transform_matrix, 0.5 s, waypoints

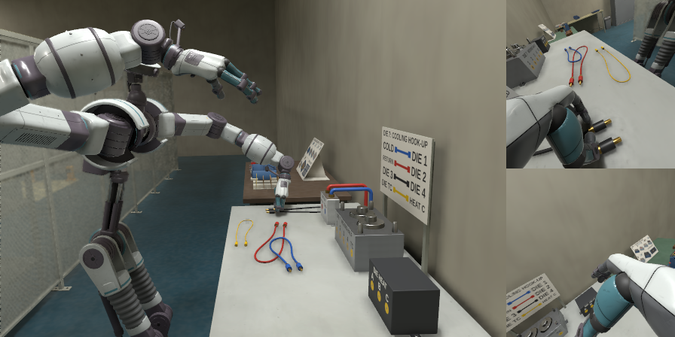R 460 -448 623, 56 50 -66, 67 -75 0, 119, tips 21 -14 152, 30 130 154, 6 130 155. L 610 474 17, -21 10 -97, -5 99 12, 10, tips 24 -37 133, 26 -80 135, 9 -54 93. Base. Camera 503 -1480 619, 0 98 -19, 100 0 -3
right matrix: 0.491 0.666 0.561 0.460 0.437 -0.746 0.503 -0.448 0.753 -0.001 -0.657 0.623; gripper: 0.119; thumb: 0.021 -0.014 0.152; index: 0.030 0.130 0.154; middle: 0.006 0.130 0.155
left matrix: -0.976 -0.054 -0.212 0.610 -0.077 0.991 0.105 0.474 0.205 0.119 -0.972 0.017; gripper: 0.010; thumb: 0.024 -0.037 0.133; index: 0.026 -0.080 0.135; middle: 0.009 -0.054 0.093
base: 0.000 0.000 0.000

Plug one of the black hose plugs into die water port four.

right matrix: 0.494 0.664 0.562 0.460 0.434 -0.748 0.502 -0.448 0.753 -0.004 -0.658 0.623
left matrix: -0.976 -0.055 -0.210 0.610 -0.078 0.991 0.105 0.474 0.203 0.119 -0.972 0.001; gripper: 0.009; thumb: 0.025 -0.036 0.133; middle: 0.009 -0.055 0.093
base: -0.001 0.000 0.000
